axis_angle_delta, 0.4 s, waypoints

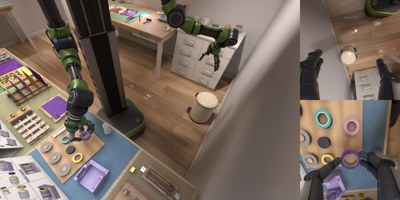R 434 -341 93, 0 0 -100, -28 96 0, 42, tips 0 -30 145, 12 29 146, -12 30 146. L 442 594 168, 0 0 -100, -100 0 0, 126, tips 0 75 145, 12 -74 147, -12 -74 147. Base. Camera 882 -278 761, -51 40 -76, 59 81 3

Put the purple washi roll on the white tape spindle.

right position: -0.1 4.4 3.2; rotation: 0.59 0.81 0.05 0.2; gripper: 2.8; thumb: 0.0 1.1 -0.3; index: 0.0 -1.0 -0.2; middle: 0.0 -1.2 -0.3
left position: 0.0 0.0 0.0; rotation: 0.60 -0.80 -0.03 0.1
base: 0.0 0.0 0.0
